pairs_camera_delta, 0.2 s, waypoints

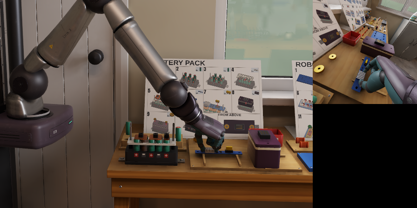R 164 136 1451, 0 82 57, 100 2 -3, 13, tips 16 27 124, 15 66 125, 6 45 63, -10 43 56, -22 42 51. Base. Camera 475, 1 -98 -22

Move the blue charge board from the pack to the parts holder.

position x=+0 y=+1 z=+0 grip=+2 thumb thumb_x=+0 thumb_y=-2 thumb_z=+0 index index_x=+0 index_y=+2 index_z=+0 middle middle_x=+0 middle_y=+0 middle_z=+0 ring ring_x=+0 ring_y=+0 ring_z=+0 little little_x=+0 little_y=+0 little_z=+0 | base forward=+0 left=+0 turn_left=+0.0
